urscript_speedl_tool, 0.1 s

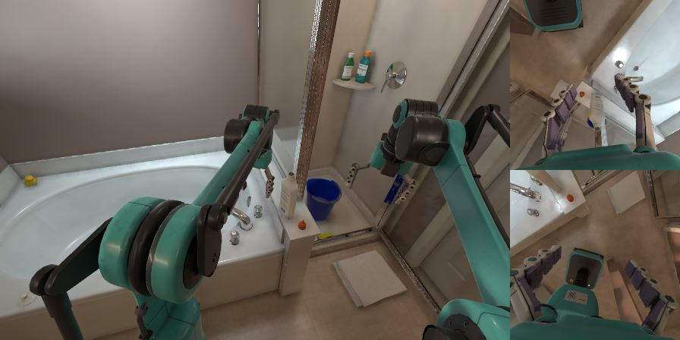R 338 482 474, 0 100 9, 90 4 -44, 116. L 2 541 554, -1 100 0, -91 0 41, 76. Camera 1598, 0 64 77, 100 0 0

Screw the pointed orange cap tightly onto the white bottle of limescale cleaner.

speedl(in_tool([0.010, 0.006, 0.035, 0.07, 0.12, -0.13]), a=5) # right
rq_move(0) # right
speedl(in_tool([-0.136, -0.089, 0.155, 0.03, 0.04, -0.19]), a=5) # left
rq_move(106) # left
